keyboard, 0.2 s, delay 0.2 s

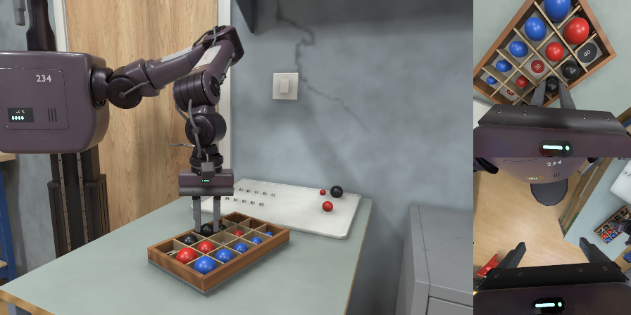R -500 -134 699, 0 100 0, 99 0 10, 110. L -61 288 654, 0 100 0, -100 0 -3, 27. Base. Camera 336, 0 21 98, 100 -1 0

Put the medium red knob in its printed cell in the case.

L> z15
